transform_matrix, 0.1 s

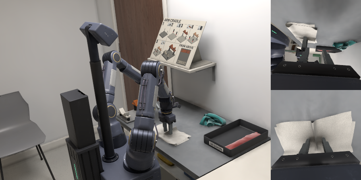R 385 45 23, 0 0 -100, 1 -100 0, 41. L 453 194 118, 0 -81 -59, 100 0 0, 44. Base. Camera -540 -1269 913, 46 82 -35, 85 -52 -11
right matrix: 1.000 0.010 0.000 0.385 0.010 -1.000 0.004 0.045 0.000 -0.004 -1.000 0.023; gripper: 0.041
left matrix: -0.004 1.000 0.002 0.453 0.589 0.004 -0.808 0.194 -0.808 -0.002 -0.589 0.118; gripper: 0.044
base: 0.000 0.000 0.000

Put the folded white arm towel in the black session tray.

right matrix: 1.000 0.010 -0.001 0.384 0.010 -1.000 0.003 0.045 -0.001 -0.003 -1.000 0.019
